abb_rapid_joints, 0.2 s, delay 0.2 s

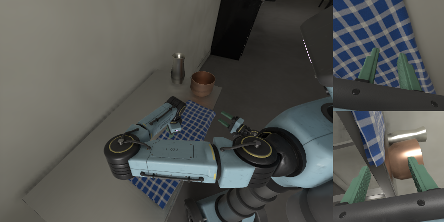R joints 16 31 -71 100 -80 -43 21, 421 -39 15, 91 42 0, 0 0 100, 62. L joints 77 72 -94 125 70 -80 -34, 356 336 92, 9 8 -99, 100 0 9, 31. Torso joints 392. Camera -74 482 743, 65 -20 -73, -30 -96 -1
T_ROB_R: MoveAbsJ [15.5,30.8,-71.5,99.6,-80.4,-43.2,20.6], vmax, fine, tool0;
T_ROB_R: g_MoveTo 62.1;
T_ROB_L: MoveAbsJ [77.0,72.4,-93.6,125.0,70.4,-80.2,-34.4], vmax, fine, tool0;
T_ROB_L: g_MoveTo 31.0;
Set_torso [391.9];

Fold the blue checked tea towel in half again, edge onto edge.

T_ROB_R: MoveAbsJ [16.1,29.8,-71.6,97.2,-81.6,-42.8,22.5], vmax, fine, tool0;
T_ROB_L: MoveAbsJ [78.1,56.5,-93.6,117.6,65.2,-83.9,-40.3], vmax, fine, tool0;
T_ROB_L: g_MoveTo 43.0;
